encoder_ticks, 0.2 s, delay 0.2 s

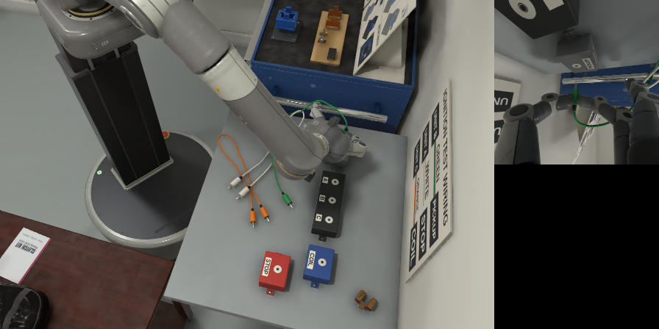R joints 1 69 20 76 -117 -64 -23, 631 346 99, -20 79 -57, -97 -25 0, 6, tips 0 -18 159, 30 94 176, 0 12 161, -30 94 176. Torso joints 905. Base. Camera 1028 -248 976, -45 32 -83, 61 79 -2
2063,2830,2275,2916,719,1321,1784,6,0,-18,159,30,94,176,0,12,161,-30,94,176,905,0,0,2048

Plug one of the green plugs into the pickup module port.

2060,2836,2274,2912,721,1324,1785,0,0,-7,153,30,91,177,0,-4,152,-30,91,177,905,0,0,2048
